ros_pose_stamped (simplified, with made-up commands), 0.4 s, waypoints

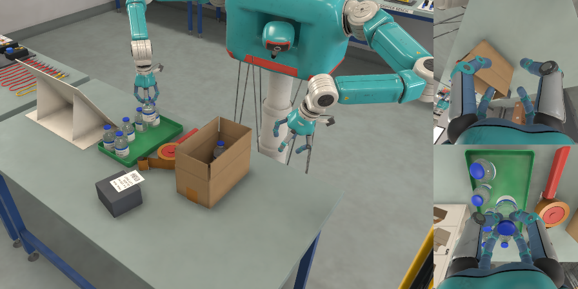R 378 -391 186, 0 -1 -100, 74 68 -1, 19, tips 0 -16 122, 17 0 123, 0 17 122, -16 0 122. L 423 230 281, -1 -35 -94, 2 94 -35, 66, tips 0 40 123, 39 0 123, 0 -39 123, -39 0 123. Base. Camera 1299 558 969, -66 -44 -61, -56 83 1
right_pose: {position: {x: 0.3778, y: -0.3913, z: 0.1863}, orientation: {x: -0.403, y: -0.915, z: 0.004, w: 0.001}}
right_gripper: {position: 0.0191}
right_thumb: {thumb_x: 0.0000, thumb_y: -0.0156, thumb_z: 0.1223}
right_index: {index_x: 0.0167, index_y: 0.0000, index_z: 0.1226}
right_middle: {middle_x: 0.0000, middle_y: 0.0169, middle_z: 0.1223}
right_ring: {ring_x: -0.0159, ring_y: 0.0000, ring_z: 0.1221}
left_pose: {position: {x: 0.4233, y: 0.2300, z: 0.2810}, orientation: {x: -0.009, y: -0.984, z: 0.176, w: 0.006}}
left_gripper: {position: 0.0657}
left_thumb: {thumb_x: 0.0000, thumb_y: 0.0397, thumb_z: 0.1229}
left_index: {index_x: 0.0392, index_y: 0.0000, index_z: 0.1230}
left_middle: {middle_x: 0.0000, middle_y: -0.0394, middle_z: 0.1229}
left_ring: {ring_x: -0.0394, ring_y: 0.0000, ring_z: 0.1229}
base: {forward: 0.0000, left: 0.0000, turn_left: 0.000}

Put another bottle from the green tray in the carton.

right_pose: {position: {x: 0.3855, y: -0.3417, z: 0.2881}, orientation: {x: -0.403, y: -0.915, z: -0.003, w: 0.003}}
right_gripper: {position: 0.0046}
right_thumb: {thumb_x: 0.0000, thumb_y: 0.0154, thumb_z: 0.0978}
right_index: {index_x: -0.0243, index_y: 0.0000, index_z: 0.0846}
right_middle: {middle_x: 0.0000, middle_y: -0.0244, middle_z: 0.0840}
right_ring: {ring_x: 0.0241, ring_y: 0.0000, ring_z: 0.0851}
left_pose: {position: {x: 0.4231, y: 0.2301, z: 0.2810}, orientation: {x: -0.009, y: -0.984, z: 0.176, w: 0.005}}
left_gripper: {position: 0.0661}
left_thumb: {thumb_x: 0.0000, thumb_y: 0.0393, thumb_z: 0.1230}
left_index: {index_x: 0.0400, index_y: 0.0000, index_z: 0.1228}
left_middle: {middle_x: 0.0000, middle_y: -0.0397, middle_z: 0.1230}
left_ring: {ring_x: -0.0397, ring_y: 0.0000, ring_z: 0.1230}
base: {forward: -0.0001, left: 0.0000, turn_left: 0.000}
